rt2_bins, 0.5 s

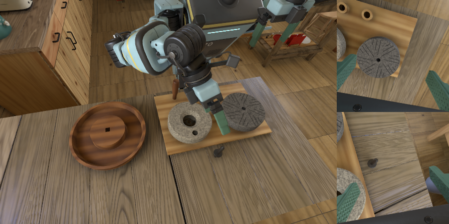R 636 -273 258, 50 35 -79, 86 -11 50, 110. L 433 -5 326, 0 0 -100, 0 100 0, 110. Base. Camera 818 -470 634, -52 17 -84, 26 96 3

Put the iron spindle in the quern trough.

0 129 152 117 79 159 121 0 128 128 128 128 128 128 0 128 128 128
